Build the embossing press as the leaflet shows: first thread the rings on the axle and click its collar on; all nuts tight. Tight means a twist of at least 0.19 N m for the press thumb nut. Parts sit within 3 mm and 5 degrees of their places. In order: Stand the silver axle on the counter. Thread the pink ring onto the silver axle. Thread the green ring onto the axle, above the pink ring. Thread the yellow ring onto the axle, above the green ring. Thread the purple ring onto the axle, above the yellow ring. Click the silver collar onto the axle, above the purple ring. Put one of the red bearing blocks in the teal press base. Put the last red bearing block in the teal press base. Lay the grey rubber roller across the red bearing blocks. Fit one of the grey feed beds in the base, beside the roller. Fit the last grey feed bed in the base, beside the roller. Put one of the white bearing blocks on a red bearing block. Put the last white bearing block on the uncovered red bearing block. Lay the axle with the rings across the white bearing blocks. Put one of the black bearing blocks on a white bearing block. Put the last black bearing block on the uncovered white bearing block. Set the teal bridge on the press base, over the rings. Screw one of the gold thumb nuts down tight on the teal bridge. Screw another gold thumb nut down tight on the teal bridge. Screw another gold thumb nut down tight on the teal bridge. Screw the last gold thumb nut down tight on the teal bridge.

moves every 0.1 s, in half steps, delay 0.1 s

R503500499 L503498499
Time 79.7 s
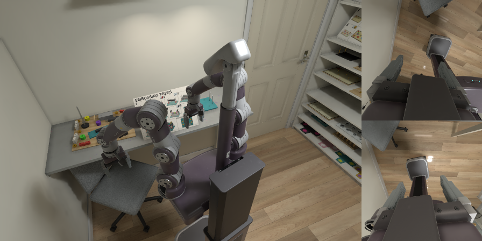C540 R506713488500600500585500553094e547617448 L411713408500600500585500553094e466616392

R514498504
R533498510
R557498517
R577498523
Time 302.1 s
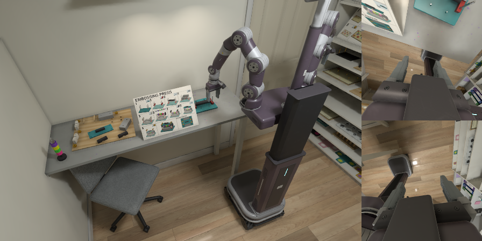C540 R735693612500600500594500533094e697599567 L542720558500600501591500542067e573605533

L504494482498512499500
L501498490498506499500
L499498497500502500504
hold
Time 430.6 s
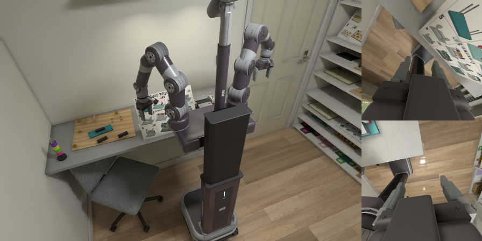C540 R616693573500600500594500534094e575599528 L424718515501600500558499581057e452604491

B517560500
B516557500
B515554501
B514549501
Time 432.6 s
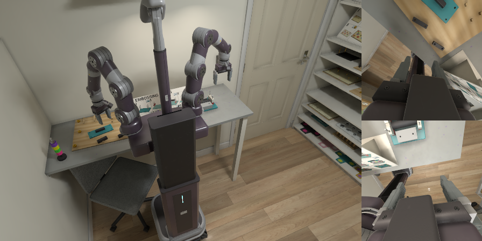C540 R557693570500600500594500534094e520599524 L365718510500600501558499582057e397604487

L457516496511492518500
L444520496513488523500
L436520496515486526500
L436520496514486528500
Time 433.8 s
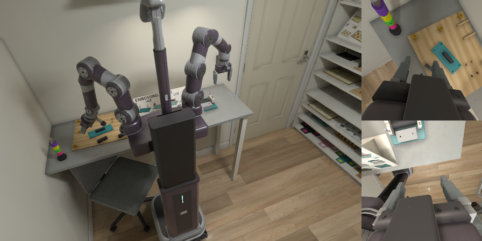C540 R557693570500600500594500534094e520599524 L329731504445582519534501594057e377619487

L447516474511486531500
L449516470509486530500
L448518466507488530500
L449518462504488531500
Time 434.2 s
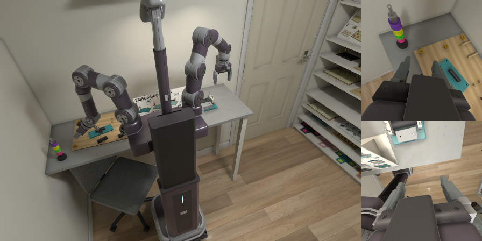C540 R557693570500600500594500534094e520599524 L318735498428567519525500597057e368630485

L451518458504486531500
L453518457504486531500
L453520457504486531500
L452520459505486529500
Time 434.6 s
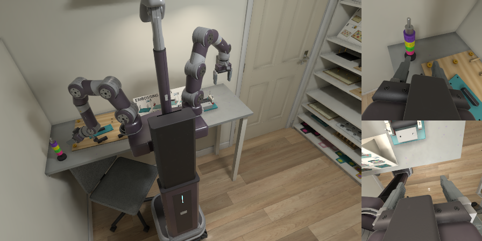C540 R557693569500600500594500534094e520599524 L306740489413548513515501599057e360646481

L450522467504488527500
L449524475503492524500
L460520487503496518500
L476512496501498511500
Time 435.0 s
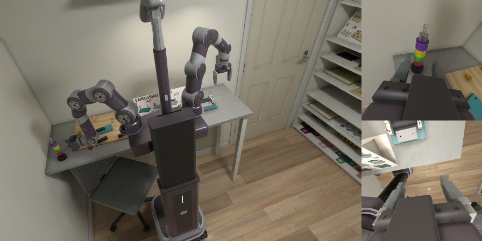C540 R557693569500600500594500534094e520599524 L295745483405531508508500600057e354660478

L490504499
L498500499
hold
hold
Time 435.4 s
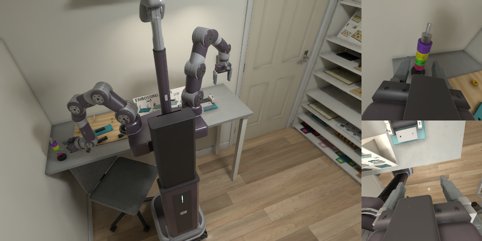C540 R557693569500600500594500534094e520599524 L293746483404528507508500600057e354662478

hold
hold
L496500501
L491500501
L491502501
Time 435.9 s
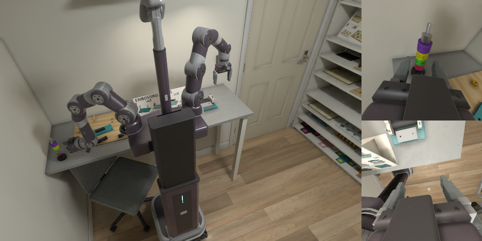C540 R557693569500600500594500534094e520599524 L292747483404528507507500600057e354662479

L492502499
L490500499
L489500501
L491500501
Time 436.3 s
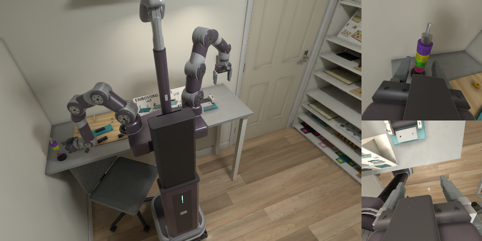C540 R557693569500600500594500534094e520599524 L290747483404528507507500600057e353663479

L492502499
L492502499
L491500501
L491500501
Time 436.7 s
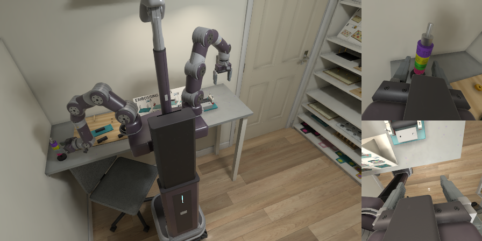C540 R557693569500600500594500534094e520599524 L288748483404528507507500600057e352664479

L489502501
L489502501
L492502499
L492500499502500501500
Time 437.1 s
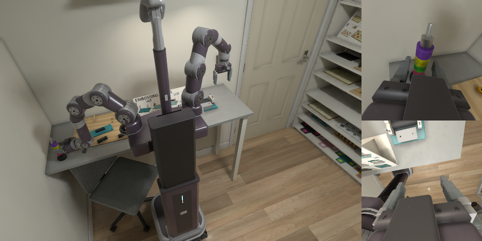C540 R557693569500600500594500534094e520599524 L285749484404528507507500600057e352665479

L491500501
L491502501
L491502501
L494500500
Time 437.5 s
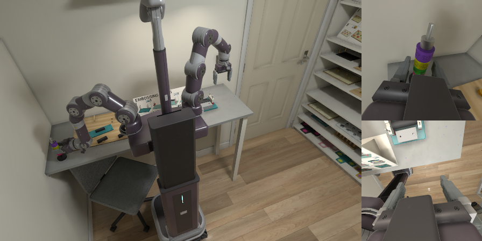C540 R557693569500600500594500534094e520599524 L283749484404528507507499600057e351666479

hold
hold
hold
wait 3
L503496499
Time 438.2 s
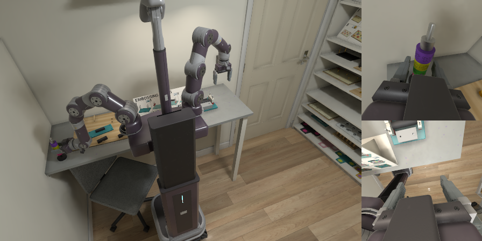C540 R557693569500600500594500534094e520599524 L282749484404528507507499600057e351666479

hold
hold
L500500500500500500460
L500500500500500500460
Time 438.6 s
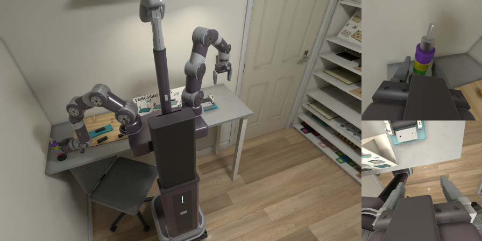C540 R557693569500600500594500534094e520599524 L282749484404528507507499600052e351666479

L502498501500500500460
L502498501500500500490
L500498500500500500490
L501498498500500500490
hold
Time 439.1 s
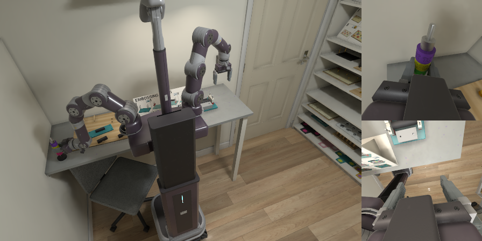C540 R557693569500600500594500534094e520599524 L282749484404528507507499600035e351666479

hold
hold
L502498501
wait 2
L503496499
L503494499
L500490500
L500488500
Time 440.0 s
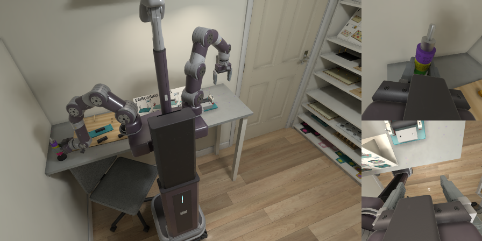C540 R557693569500600500594500534094e520599524 L282749484404528507507499600035e351665479

L500482500
L503478499
L503474499
L503470499
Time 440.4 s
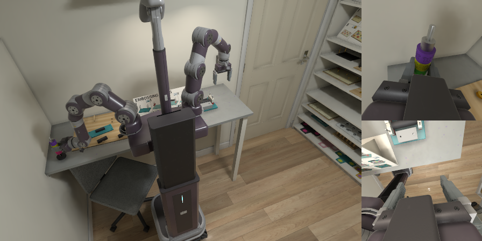C540 R557693569500600500594500534094e520599524 L282746484404528507507499600035e352661479

L502464501
L503462499
L516470497499500496500
L528478497498500487500
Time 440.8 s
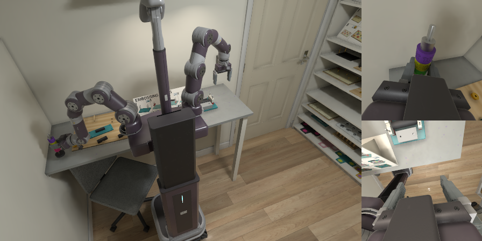C540 R557693569500600500594500534094e520599524 L283739484404529507507499600035e354654478

L546476496498500480500
L556472497498502474500
L561470501497502472500
L559472505497500472500
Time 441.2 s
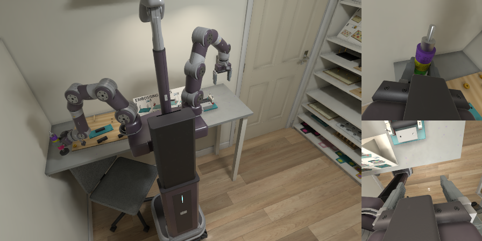C540 R557693569500600500594500534094e520599524 L293734483411545507508500600035e361639478

L551478513496504473500
L542484518496508473500
L539488523496508473500
L540488526496508473500
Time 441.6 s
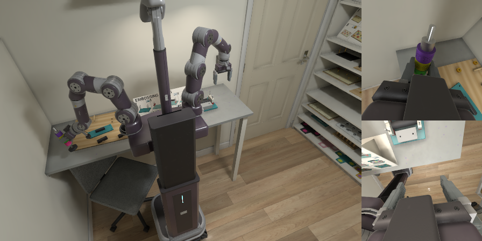C540 R557693569500600500594500534094e520599524 L304730486422563509512501599035e369626480

L541488528496510473500
L541488528496510473500
L540488526496510473500
L540488526497510472500
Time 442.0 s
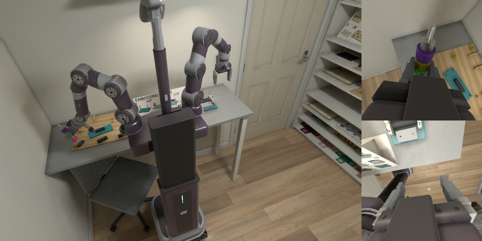C540 R557693569500600500594500534094e520599524 L313728492437577511518501598035e375618481

L542486525494510473500
L545486523494508473500
L545486523494510473500
L547486522494510475500
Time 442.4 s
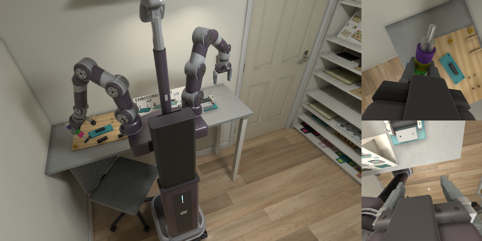C540 R557693569500600500594500534094e520599524 L322725498456589511525500597035e381613483

L548484520492510474500
L548484520490510473500
L549486518492510474500
L551486517494510475500
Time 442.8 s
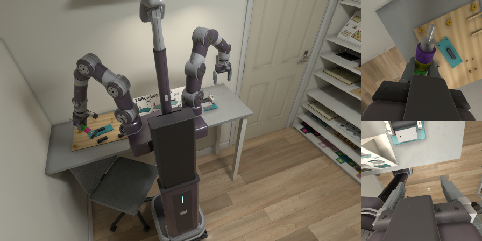C540 R557693569500600500594500534094e520599524 L332722502474596507532501595035e385609485

L550486514493506477500
L544488513494498479500
L539490511498486487500
L535492508501476492500
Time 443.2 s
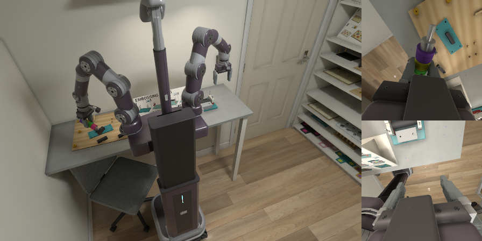C540 R557693570500600500594500534094e520599524 L342720505490599503533500594035e388607486

L536492506500472494500
L534490505500472494500
L534490507499472496500
L534492505499472496500
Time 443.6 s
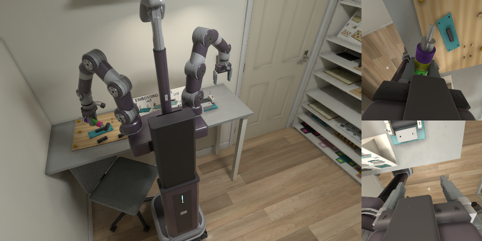C540 R557693570500600500594500534094e520599524 L350718507493600502512499599035e392606486

L532492504500472494500
L534492505500472494500
L532492504501472496500
L534492505501474496500
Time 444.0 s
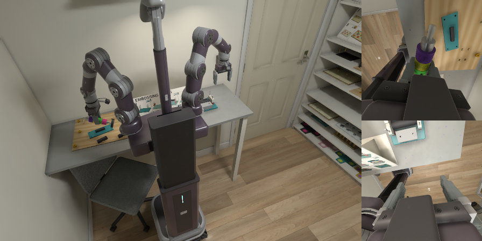C540 R557693570500600500594500534094e520599524 L357717508496600500490499600035e396604486

Re500502500 L534492505500474494500e510490501
L532492504500474494500e508490503
L524494504501480496500
L514496502501488496500
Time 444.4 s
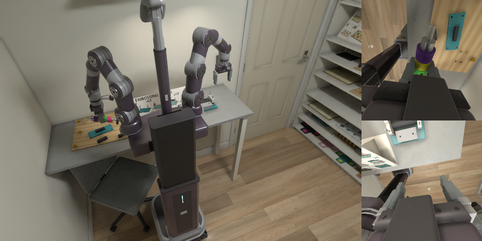C540 R557693570500600500594500534094e520599524 L364716509499600500471500596035e399602486

L506496500501494498500
hold
hold
L501498498
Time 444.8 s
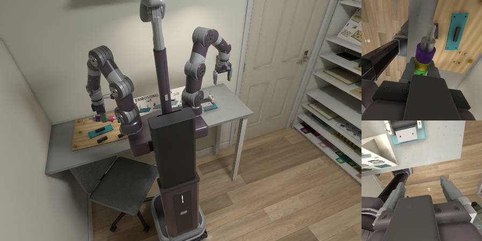C540 R557693570500600500594500534094e520599524 L366716510499600500467500594035e399602486

hold
L500498500501500498500
hold
hold
L501496498
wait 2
